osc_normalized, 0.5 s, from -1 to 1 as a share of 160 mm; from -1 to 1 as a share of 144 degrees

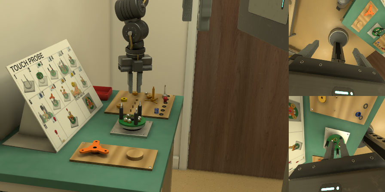R 413 -362 125, 0 0 -100, -100 -9 0, 19. L 366 128 452, 0 0 -100, 0 -100 0, 110. Camera 638 967 592, -18 -92 -34, -98 18 3

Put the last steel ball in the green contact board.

[-0.248, -0.703, -0.078, 0.001, 0.000, -0.141, 0.61, 0.000, 0.000, 0.000, 0.000, 0.000, 0.000, -1.00]
